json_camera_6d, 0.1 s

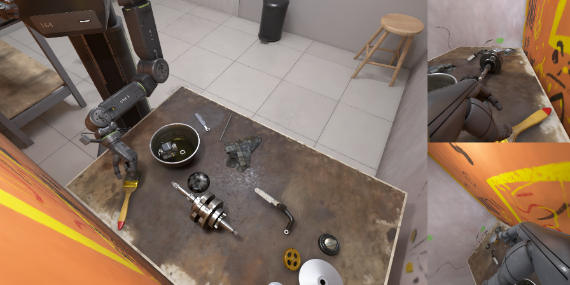R -318 -261 363, 93 0 36, 9 97 -22, 81, tips 13 -10 103, 18 89 104, 3 89 105, -11 90 102, -24 88 86. L -290 113 761, -9 96 26, -99 -13 11, 15, tips 12 -20 104, 13 -59 105, 5 -36 62, -8 -34 55, -18 -32 51. Camera 753, -2 -59 -81
{"right": {"position": [-0.318, -0.261, 0.363], "rotation": [0.349, -0.241, -0.905, 0.089, 0.970, -0.225], "gripper": 0.081, "thumb": [0.013, -0.010, 0.103], "index": [0.018, 0.089, 0.104], "middle": [0.003, 0.089, 0.105], "ring": [-0.011, 0.090, 0.102], "little": [-0.024, 0.088, 0.086]}, "left": {"position": [-0.290, 0.113, 0.761], "rotation": [-0.142, 0.245, -0.959, -0.985, -0.127, 0.114], "gripper": 0.015, "thumb": [0.012, -0.020, 0.104], "index": [0.013, -0.059, 0.105], "middle": [0.005, -0.036, 0.062], "ring": [-0.008, -0.034, 0.055], "little": [-0.018, -0.032, 0.051]}}

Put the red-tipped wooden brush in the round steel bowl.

{"right": {"position": [-0.318, -0.261, 0.363], "rotation": [0.349, -0.242, -0.905, 0.089, 0.970, -0.225], "gripper": 0.081, "thumb": [0.013, -0.010, 0.103], "index": [0.018, 0.089, 0.104], "middle": [0.003, 0.089, 0.105], "ring": [-0.011, 0.090, 0.102], "little": [-0.024, 0.088, 0.086]}, "left": {"position": [-0.289, 0.134, 0.771], "rotation": [-0.110, 0.292, -0.950, -0.992, -0.094, 0.087], "gripper": 0.021, "thumb": [0.012, -0.015, 0.104], "index": [0.013, -0.064, 0.105], "middle": [0.005, -0.036, 0.062], "ring": [-0.008, -0.034, 0.055], "little": [-0.018, -0.032, 0.051]}}
